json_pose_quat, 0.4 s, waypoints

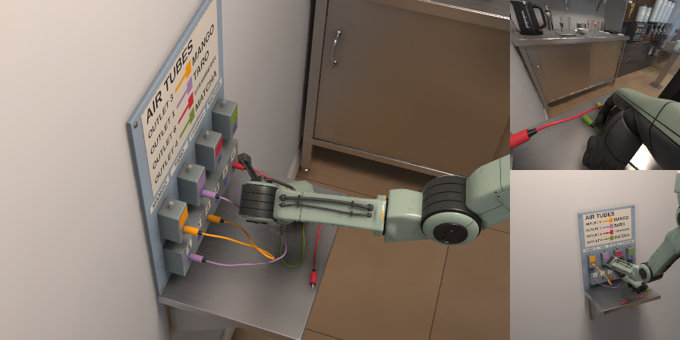R 674 -72 3, 37 -29 -88, -77 -63 -12, 14, tips 22 33 129, 23 80 130, 8 52 90, -14 49 79. Camera 421 879 1291, 20 -61 -77, -94 -33 1
{"arm": {"position": [0.674, -0.072, 0.003], "rotation": [0.051, 0.869, -0.429, 0.241], "gripper": 0.014, "thumb": [0.022, 0.033, 0.129], "index": [0.023, 0.080, 0.130], "middle": [0.008, 0.052, 0.090], "ring": [-0.014, 0.049, 0.079]}}

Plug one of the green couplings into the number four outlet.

{"arm": {"position": [0.674, -0.086, 0.005], "rotation": [0.051, 0.869, -0.429, 0.242], "ring": [-0.014, 0.048, 0.080]}}
